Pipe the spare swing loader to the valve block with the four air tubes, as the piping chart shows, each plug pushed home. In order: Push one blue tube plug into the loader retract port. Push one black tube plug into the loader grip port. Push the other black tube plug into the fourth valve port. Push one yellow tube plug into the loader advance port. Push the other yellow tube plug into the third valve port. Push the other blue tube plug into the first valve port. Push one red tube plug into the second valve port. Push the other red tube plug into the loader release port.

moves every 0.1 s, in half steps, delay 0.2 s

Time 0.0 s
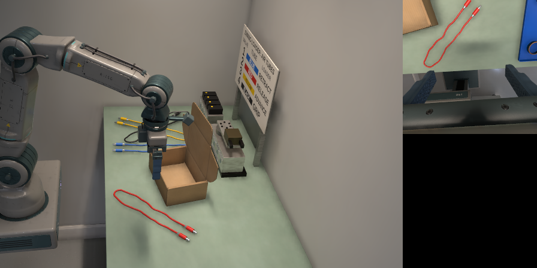C534 R488697491500600500522500403110e402625504

hold
B500500504
B500500515
B500500531
R499500502 B500500548
B500500561
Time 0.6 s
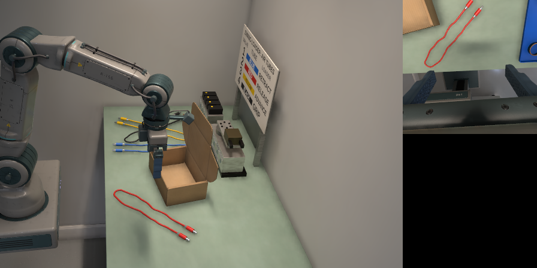C534 R488697495500600500526500403110e402625506

R499500502 B500500570
R499500502 B500500575
B500500577
B500500575
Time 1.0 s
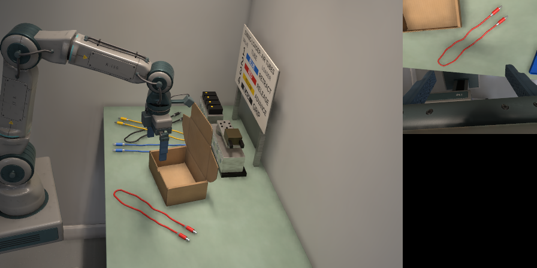C534 R487697518500600500543500410110e401625512

B500500571
B500500562
B500500551
B500500536
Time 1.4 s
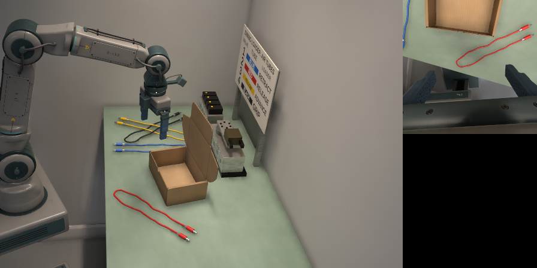C534 R482697541500600500561500421110e398625518

B500500521
R501500498 B503500507
R501500496 B513500500
R502500499 B525500498
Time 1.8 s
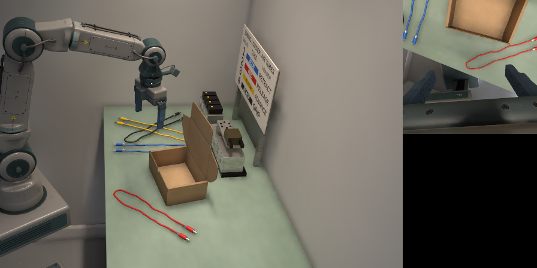C534 R479697550500600500566500425110e397625520

B529500499
B520500500
B508500495
B504500482
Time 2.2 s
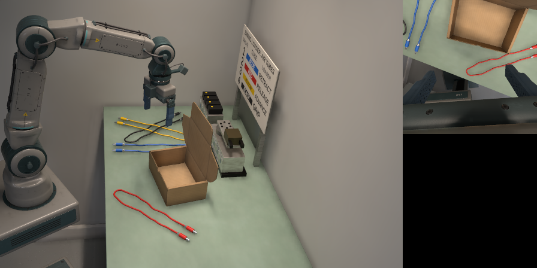C534 R487698556499600500566500425110e405625526

B507500464
R504502499 B512499446
B514499434
R501500496 B516499429
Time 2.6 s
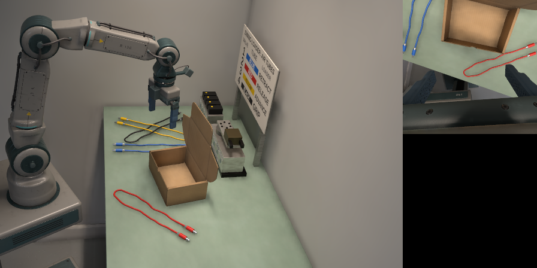C534 R492697548500600500560500420110e408625526

B516499430
B515499434
B512499444
R498498499 B509499459
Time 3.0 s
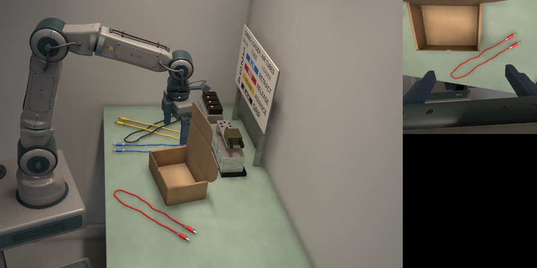C534 R503697528500600500543500409110e416625523

B505500478
hold
R499500504
hold
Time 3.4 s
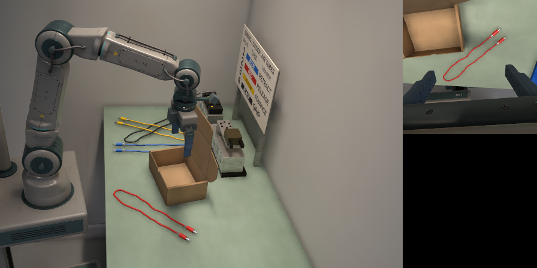C534 R506697519500600500535500406110e419625521

hold
hold
hold
R495514526500500500460
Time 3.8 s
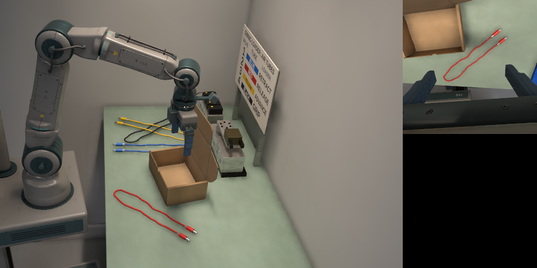C534 R506697520500600500535500406110e419625521

R491528553501500498460
R486544583502500494460
R481552599502498492464
R481556607505498489500
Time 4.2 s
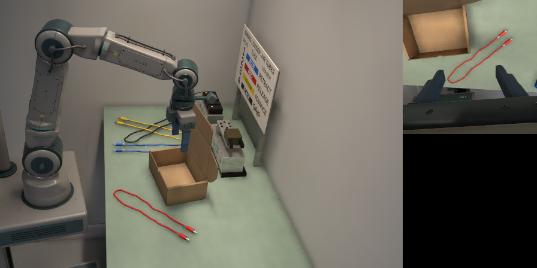C534 R504702529501600500535500406070e418625522

R482556609506498485500
R481556607507498483500
R481556607507498483500
R483558606506498485500
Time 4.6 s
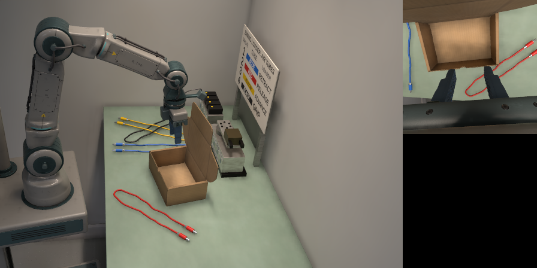C534 R500714551511599504536500407044e416625525

R486562604506498485500
R491576593506498485500
R496584578506500487500
R502574549504500493500
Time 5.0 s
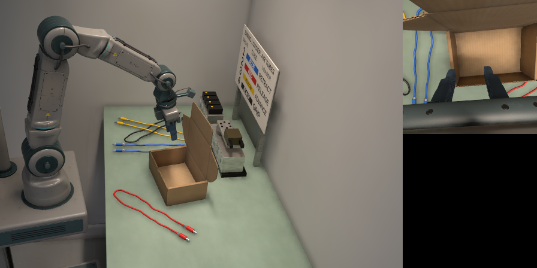C534 R497727572521597508538499407044e419626530

R508554523
R507528506
R502510501501500498500
R500500500
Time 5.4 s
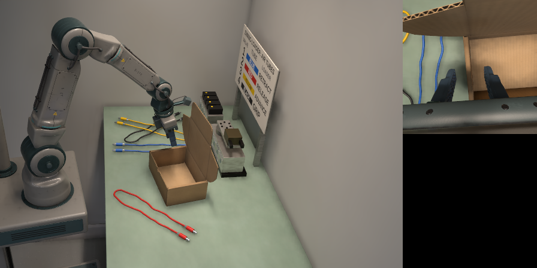C534 R498739579524597509538500407044e426628536

hold
hold
hold
R499518502
